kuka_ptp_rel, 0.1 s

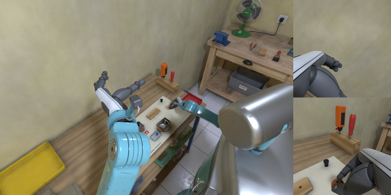R joints -6 22 7 114 -10 -67 95, 452 -428 80, 58 14 -80, 23 -97 0, 4, tips 16 32 125, 16 59 126, 6 44 69. L joints 88 26 -22 114 62 -80 115, 449 62 705, 16 -98 -8, -99 -17 2, 96, tips 15 12 123, 21 -106 124, 4 -106 125. Torso joints 390. Base. Camera 198 357 1021, 35 -60 -72, -88 -48 -3

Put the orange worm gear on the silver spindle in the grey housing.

R: PTP_REL {A1 -0.31, A2 -0.05, A3 -1.53, A4 2.95, A5 0.26, A6 -1.54, A7 -1.07}
R: GRIP(0.0)
L: PTP_REL {A1 0.15, A2 -0.05, A3 -0.02, A4 -0.12, A5 0.02, A6 -0.04, A7 -0.01}
